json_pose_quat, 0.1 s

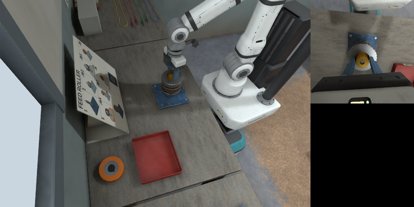R 381 -68 161, 0 0 -100, -3 100 0, 43. Base. Camera 709 458 806, -24 -52 -82, -91 40 1
{"arm": {"position": [0.381, -0.068, 0.161], "rotation": [0.002, 0.017, -1.000, -0.002], "gripper": 0.043}, "base": [0.000, 0.000, 0.000]}

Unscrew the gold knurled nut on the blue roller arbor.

{"arm": {"rotation": [0.000, 0.159, -0.987, -0.001], "gripper": 0.030}}
